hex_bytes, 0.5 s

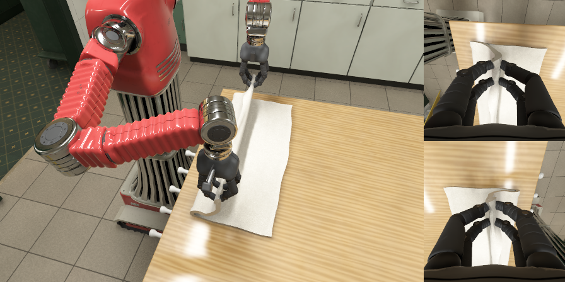R -2 624 434, -1 100 1, -97 -1 26, 1, tips 17 -12 147, 18 5 147, -18 4 147, -18 -14 146. L 125 624 902, -1 100 0, 97 1 -25, 0, tips 19 13 146, 18 -3 146, -18 -3 147, -18 14 146. Camera 1641, -2 72 70, 100 3 0

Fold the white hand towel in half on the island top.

7FF75E88C800800800FFF8008008008008008008008008008008008007F889C882800800800FFF800800800800800800800800800800800800
